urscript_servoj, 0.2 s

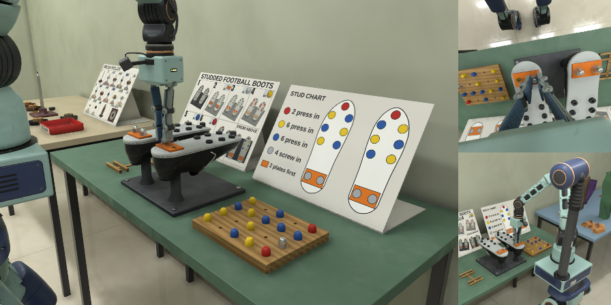R joints 42 22 56 127 -27 43 -156, 393 42 171, 0 0 -100, -15 99 0, 14. Torso joints 379. Base. Camera -37 -772 404, 58 76 -30, 79 -61 0
servoj([0.7364, 0.3923, 0.9711, 2.2210, -0.4777, 0.7525, -2.7282])
rq_move(228)
set_torso([0.379])
set_base([0.000, 0.000, 0.0000])

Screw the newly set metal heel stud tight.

servoj([0.6428, 0.3497, 0.8549, 2.2194, -0.3945, 0.7279, -2.3337])
rq_move(255)
